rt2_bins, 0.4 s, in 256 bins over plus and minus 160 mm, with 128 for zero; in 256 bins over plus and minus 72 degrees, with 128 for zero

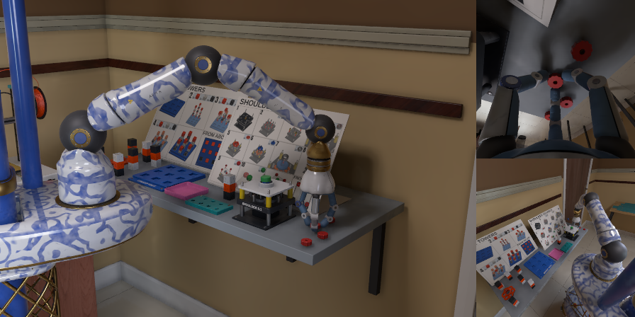R 596 -228 16, 0 0 -100, 39 -92 0, 27, tips 0 -22 146, 18 10 146, -19 10 146. Base. Camera -137 -1352 583, 40 87 -28, 91 -41 0

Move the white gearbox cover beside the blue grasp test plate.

0 128 128 130 128 128 129 182 128 124 128 132 131 128 124 131 128 128 128 128
